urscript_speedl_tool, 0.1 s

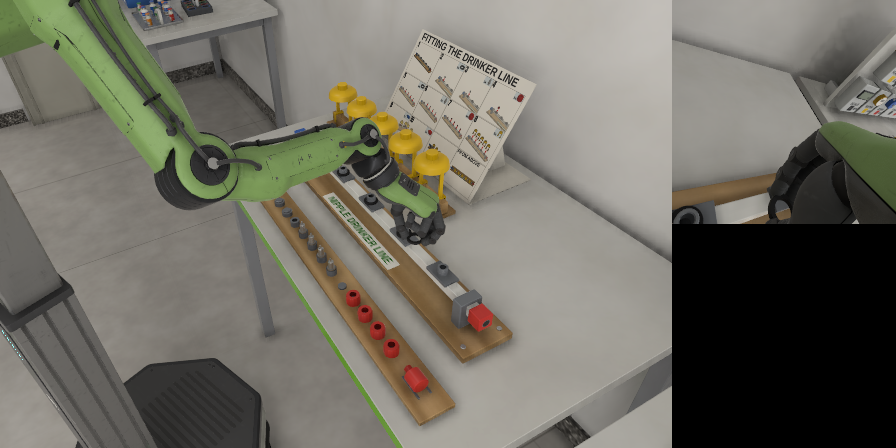R 105 652 756, -1 100 0, 96 1 -29, 21, tips 16 28 124, 24 62 125, 6 66 125, -10 43 56. Base. Camera 786, -4 63 77, 100 7 0

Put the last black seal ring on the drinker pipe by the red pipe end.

speedl(in_tool([-0.043, 0.117, 0.002, 0.01, -0.03, 0.54]), a=5)
rq_move(238)
set_thumb([0.000, 0.000, 0.000])
set_index([0.000, 0.000, 0.000])
set_middle([0.000, 0.000, 0.000])
set_ring([0.000, 0.000, 0.000])
set_base([0.000, 0.000, 0.00])
